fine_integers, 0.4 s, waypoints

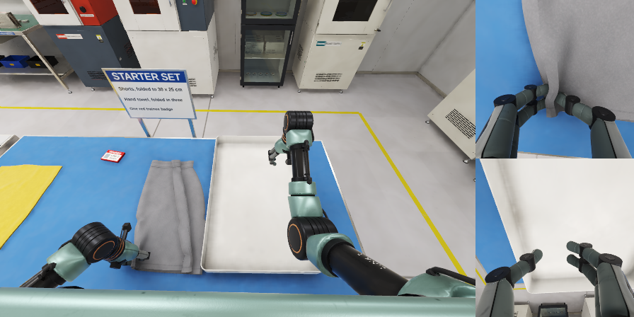R 583 -168 131, 15 0 -99, 0 100 0, 37, tips 0 -28 146, 12 26 147, -12 26 147. L 234 350 17, 0 1 -100, 7 -100 -1, 6, tips 0 9 140, 12 -14 143, -12 -14 143. Base. Head 1 51. Camera 128 3 714, 62 1 -78, 2 -100 0
58268,-16818,13102,60,29948,55,3653,0,-2751,14561,1151,2601,14660,-1152,2622,14666,23407,35020,1724,-31292,-1147,-61,594,0,912,13955,1152,-1405,14309,-1152,-1381,14318,0,0,0,184,8975

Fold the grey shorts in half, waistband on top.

58254,-16810,13096,59,29948,58,3662,0,-2739,14567,1151,2610,14654,-1151,2631,14660,23405,34751,1429,-31281,-1149,-52,1531,0,1759,14507,1152,-1713,14610,-1151,-1706,14635,-3,4,-5,184,8975
